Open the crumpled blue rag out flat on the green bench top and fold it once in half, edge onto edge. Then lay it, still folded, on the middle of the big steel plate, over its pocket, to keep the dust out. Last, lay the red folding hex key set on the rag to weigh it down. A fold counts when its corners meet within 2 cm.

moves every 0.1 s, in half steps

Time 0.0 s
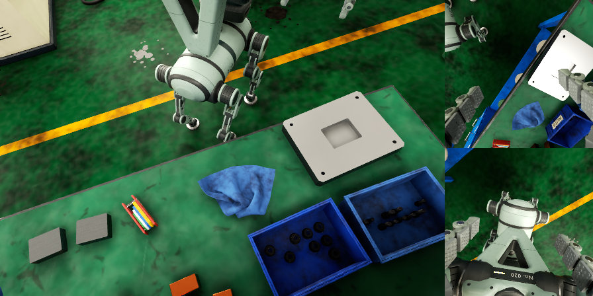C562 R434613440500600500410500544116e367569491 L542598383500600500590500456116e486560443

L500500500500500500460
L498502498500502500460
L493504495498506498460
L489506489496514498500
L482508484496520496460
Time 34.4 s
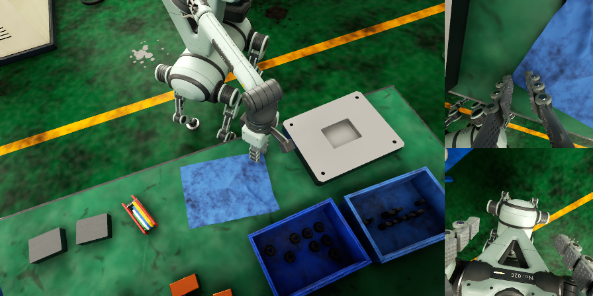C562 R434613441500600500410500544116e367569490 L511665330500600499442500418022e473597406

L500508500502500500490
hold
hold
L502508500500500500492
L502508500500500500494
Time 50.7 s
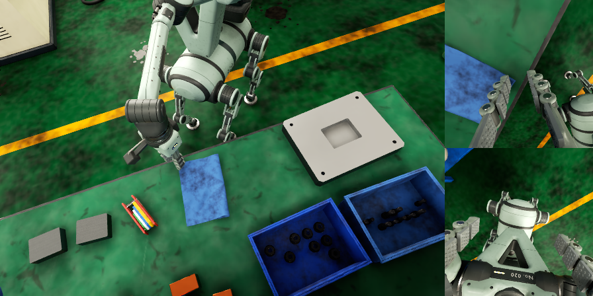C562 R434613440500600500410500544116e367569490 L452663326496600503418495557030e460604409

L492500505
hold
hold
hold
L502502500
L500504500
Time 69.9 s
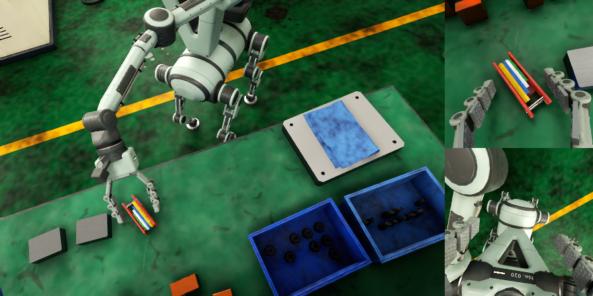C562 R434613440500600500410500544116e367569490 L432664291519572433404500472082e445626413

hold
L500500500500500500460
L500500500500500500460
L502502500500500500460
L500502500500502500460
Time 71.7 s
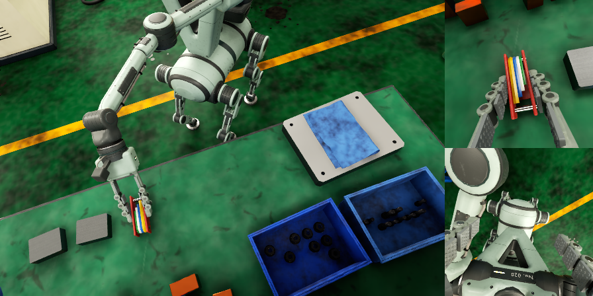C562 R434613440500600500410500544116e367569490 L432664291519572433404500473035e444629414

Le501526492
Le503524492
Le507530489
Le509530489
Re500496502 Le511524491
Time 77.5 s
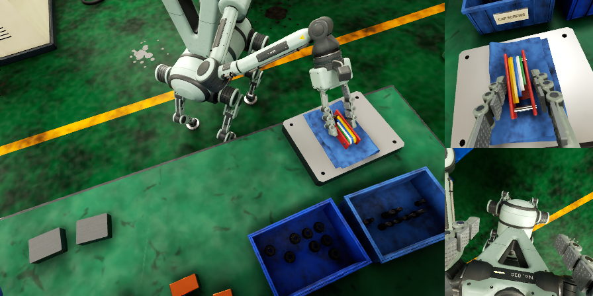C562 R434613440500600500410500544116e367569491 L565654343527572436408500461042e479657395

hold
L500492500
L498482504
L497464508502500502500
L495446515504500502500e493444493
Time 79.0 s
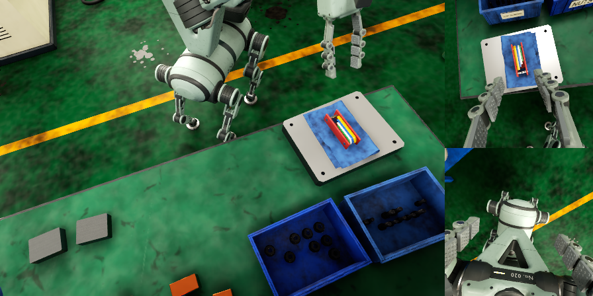C562 R434613440500600500410500544116e367569491 L558616359518588457408500461052e475604402

hold
hold
L500500500
hold
hold
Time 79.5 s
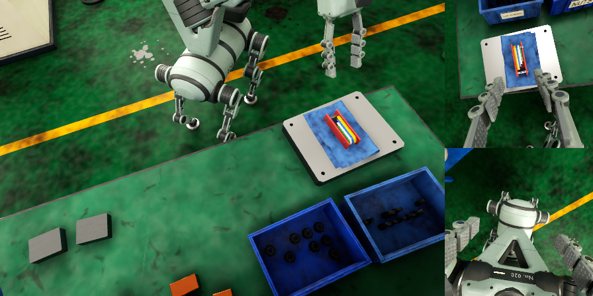C562 R434613440500600500410500544116e367568491 L558616359518588457408500461052e475604402

hold
hold
hold
hold
hold
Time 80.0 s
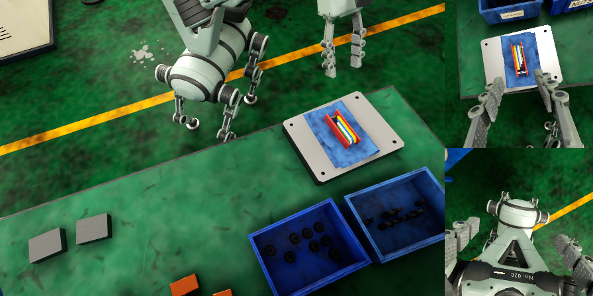C562 R434613440500600500410500544116e367568491 L558616359518588457408500461052e475604402

done
